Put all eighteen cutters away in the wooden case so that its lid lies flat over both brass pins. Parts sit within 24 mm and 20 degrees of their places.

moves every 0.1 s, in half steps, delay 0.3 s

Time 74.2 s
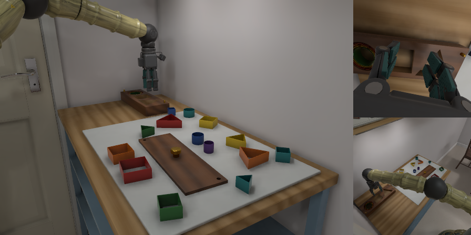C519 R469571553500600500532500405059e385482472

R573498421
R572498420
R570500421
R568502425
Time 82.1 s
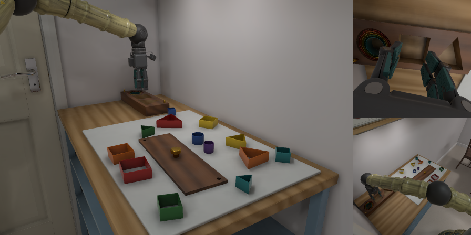C519 R457571556500600500532500405052e375480475

R547498407e513468464
R546498404
R545498406
R547498407
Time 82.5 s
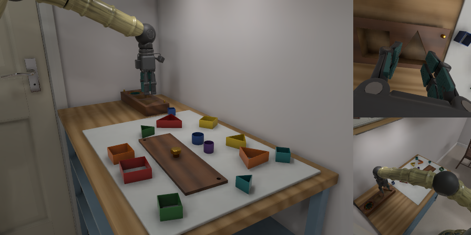C519 R468570535500600501532501405052e379470465

R547498407
R545500406498500499500
R548498405
R548498405e527482460
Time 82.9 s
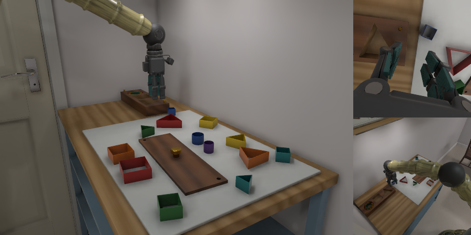C519 R478570514500600500532501405052e384464456

R547498407e526484462
R545500406e529486457
R545500406e531486454
R548498405e533488455
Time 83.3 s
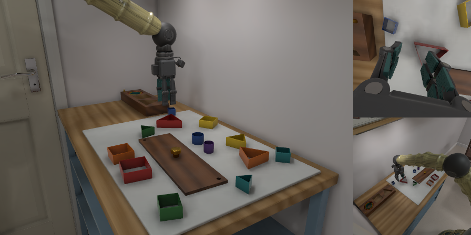C519 R489570493500600500533500405052e391459446

R547498407
R545500406
R545500406
R544502407
